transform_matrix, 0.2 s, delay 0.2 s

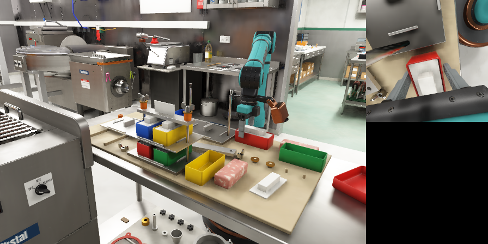R 518 1 54, 0 0 -100, -95 31 0, 72. Base. Camera 1561 106 465, -88 -32 -34, -35 94 1
matrix: -0.310 -0.951 -0.005 0.518 -0.951 0.310 -0.001 0.001 0.002 0.004 -1.000 0.054; gripper: 0.072
base: 0.000 0.000 0.000

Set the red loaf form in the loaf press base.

matrix: -0.310 -0.951 -0.006 0.519 -0.951 0.310 -0.001 0.000 0.003 0.005 -1.000 0.066; gripper: 0.053
